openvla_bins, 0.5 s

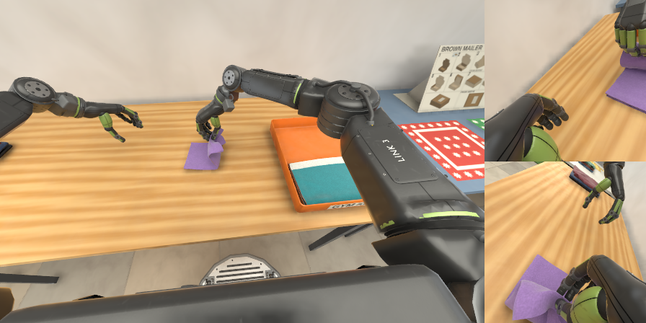R -115 -91 599, 3 68 73, -100 1 3, 2, tips 17 41 122, 21 58 125, 4 59 125, -12 54 121, -27 56 109. L -400 -107 578, 23 64 73, -44 74 -51, 62, tips 15 -9 125, 21 -85 126, 4 -85 125, -13 -86 122, -27 -84 110. Base. Head -5 52. Camera 524, 0 -61 -79

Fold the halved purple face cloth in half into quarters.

112 137 140 128 133 124 0 128 128 128 128 128 128 128 128 128 128 128 128 128 128 128 128 128 128 128 128 128 164 128 128 128 128 128 128 128 128 128 128 128 128 128 128 128 128 128 128 128 128
